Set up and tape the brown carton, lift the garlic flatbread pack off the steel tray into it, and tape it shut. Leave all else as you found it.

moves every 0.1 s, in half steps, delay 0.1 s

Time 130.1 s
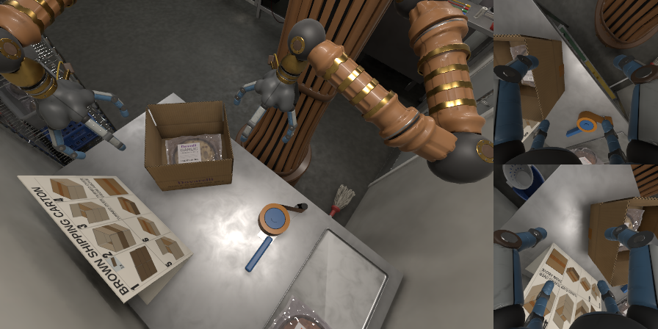C563 R407647344520598503580485441149t500416679i584500679m500584679r415500679e419576443 L527646364479598497557515581185t500603679i601500679m500398679r399500679e624593306

hold
hold
hold
R515536505 L488538498t500493500i494500500m500505500r506500500
R527574508e504540495 L475576494t500487500i488500500m500511500r512500500
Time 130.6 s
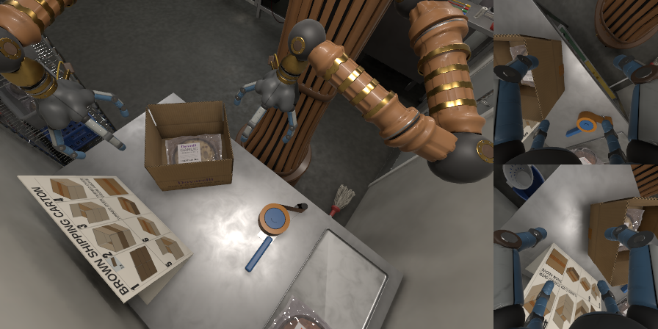C563 R408650344520598503580485441149t500416679i584500679m500584679r415500679e419578444 L526650363479598497557515581182t500601679i600500679m500399679r400500679e624595306

R527592506e507548498 L475590494t500488500i488500500m500511500r512500500
R520590504e510550495 L483592495t500492500i489500500m500511500r511500500
R515590505e513554491 L490594499t500496500i495500500m500505500r505500500
R515586505e514548490 L492590500t500496500i496500500m500505500r504500500
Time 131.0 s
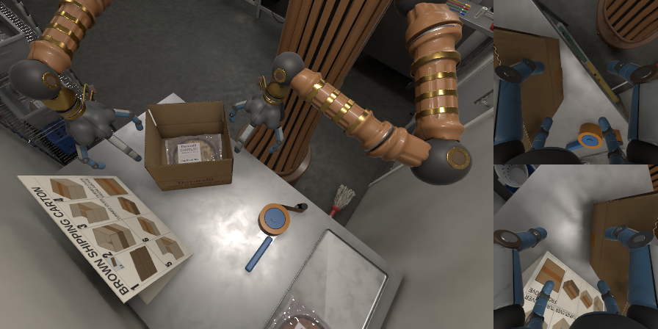C563 R412671345521598503580485441149t500416679i584500679m500584679r415500679e421589444 L521670362480598497557514581156t500588679i587500679m500412679r413500679e623606309

R521570506 L488570498t500504500i494500500m500505500r506500500
R525546508500502500500 L485548493499502502500t500492501i478500500m500522500r522500500
R517522526500512500500 L487526473499514502500t500499500i499500500m500501500r500500501e505492497
R507506546499526502500 L494508452500526500500t500497500i505500500r495500500
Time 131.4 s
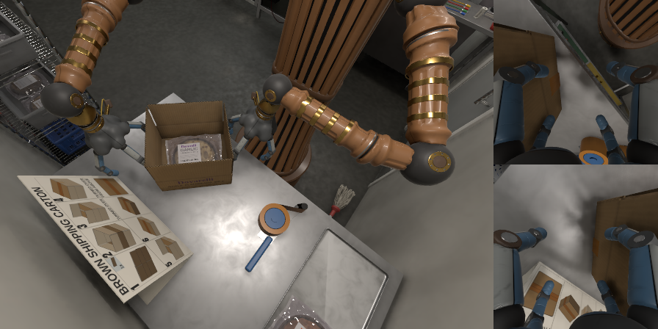C563 R416683348521598503577485438149t500416679i584500679m500584679r415500679e421595447 L517683359480598497561515578137t500583680i574500679m500427679r426500679e623610311

R504498568498538499500 L495498427500538500500m500488500
R510500583498548499500e479512602 L492498412500548500500m502490499
R517500589500554500500i502502499e484510608 L486496404500552500500m503492499
R525498589501554498500e492514608 L476496401499554502500i502500500m503493499
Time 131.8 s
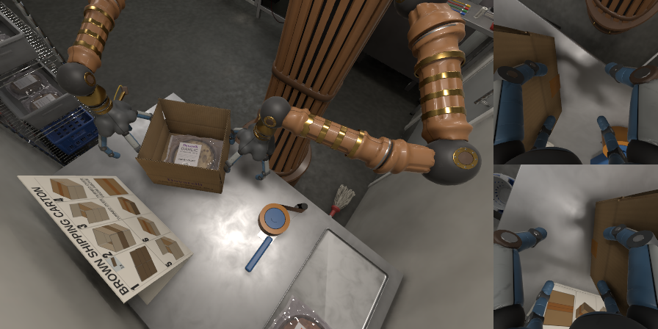C563 R417683365520598495551485415149t500416679i583498679m500584679r415500679e416597471 L515683341481598504583514554149t500585679i583500679m498417679r416500679e628600308

R534498586501554498500i503503499 L463496403499556502500m503494499
R542498582500556500500i504503499m500501499 L453496408500556500500m503495499
R551498578501556498500 L443496413500556500500e432478496
R561498573501554498500 L434496421499556502500m504496499e414484501
